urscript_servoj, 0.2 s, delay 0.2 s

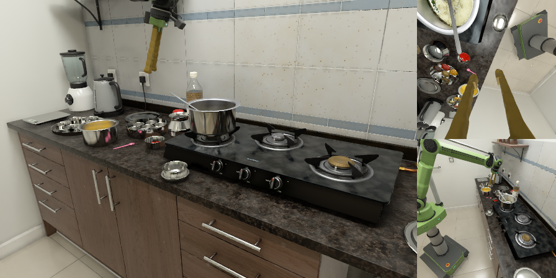R joints -53 30 108 15 96 68, 461 649 358, -28 8 -96, -26 -97 -1, 44. Torso joints 330. Camera 514 -379 472, 12 93 -35, 99 -14 -3
servoj([-0.9183, 0.5271, 1.8779, 0.2634, 1.6670, 1.1944])
rq_move(139)
set_torso([0.330])

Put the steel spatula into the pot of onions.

servoj([-0.9250, 0.5194, 1.8758, 0.2531, 1.6664, 1.1997])
